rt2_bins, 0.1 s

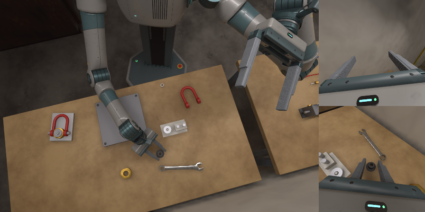R 709 122 911, 34 58 -74, 86 -51 0, 46. L 533 343 1518, 97 -23 -7, -19 -90 40, 128. Camera 694 118 1976, -22 -3 -98, -13 99 0

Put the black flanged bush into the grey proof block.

0 128 128 123 128 128 128 164 128 128 128 128 128 128 0
